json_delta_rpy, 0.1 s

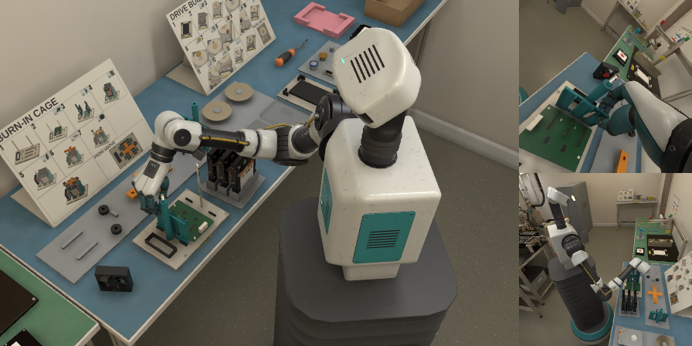R 446 -286 967, 2 5 -100, 60 80 5, 12, tips 16 32 124, 24 59 126, 8 58 126, -10 42 56, -22 42 51. Base. Camera 259 680 2154, -6 -67 -74, -100 8 1

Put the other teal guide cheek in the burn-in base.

{"arm": {"position": {"x": -0.2, "y": 0.4, "z": 1.7}, "grip": 0.14, "thumb": {"thumb_x": -0.1, "thumb_y": 1.0, "thumb_z": 0.0}, "index": {"index_x": -0.1, "index_y": 0.9, "index_z": -0.1}, "ring": {"ring_x": 0.5, "ring_y": -1.5, "ring_z": 3.9}, "little": {"little_x": -0.7, "little_y": 0.3, "little_z": 1.9}}}
